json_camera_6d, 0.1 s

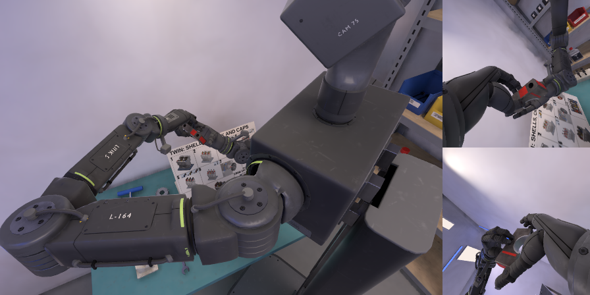R -81 -52 771, -54 -1 -84, -68 -59 43, 81, tips 12 -24 96, 18 102 96, 3 103 97, -11 104 94, -24 99 77. L -96 -54 758, 32 34 89, -58 81 -10, 15, tips 12 -25 104, 21 -51 105, 7 -52 105, -8 -36 47, -18 -35 43. Base. Camera 976, -4 -70 -72
{"right": {"position": [-0.081, -0.052, 0.771], "rotation": [0.504, -0.805, -0.312, -0.678, -0.593, 0.435], "gripper": 0.081, "thumb": [0.012, -0.024, 0.096], "index": [0.018, 0.102, 0.096], "middle": [0.003, 0.103, 0.097], "ring": [-0.011, 0.104, 0.094], "little": [-0.024, 0.099, 0.077]}, "left": {"position": [-0.096, -0.054, 0.758], "rotation": [0.751, 0.481, -0.452, -0.580, 0.808, -0.103], "gripper": 0.015, "thumb": [0.012, -0.025, 0.104], "index": [0.021, -0.051, 0.105], "middle": [0.007, -0.052, 0.105], "ring": [-0.008, -0.036, 0.047], "little": [-0.018, -0.035, 0.043]}, "base": [0.000, 0.000, 0.000]}

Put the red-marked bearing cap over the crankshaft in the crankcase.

{"right": {"position": [-0.081, -0.052, 0.770], "rotation": [0.504, -0.805, -0.312, -0.678, -0.593, 0.435], "gripper": 0.081, "thumb": [0.013, -0.025, 0.095], "index": [0.018, 0.102, 0.096], "middle": [0.004, 0.104, 0.096], "ring": [-0.011, 0.104, 0.093], "little": [-0.024, 0.100, 0.076]}, "left": {"position": [-0.095, -0.058, 0.757], "rotation": [0.747, 0.477, -0.463, -0.625, 0.742, -0.243], "gripper": 0.000, "thumb": [0.017, -0.058, 0.088], "index": [0.018, -0.037, 0.099], "middle": [0.004, -0.034, 0.095], "ring": [-0.009, -0.036, 0.047], "little": [-0.018, -0.035, 0.043]}, "base": [0.000, 0.000, 0.000]}
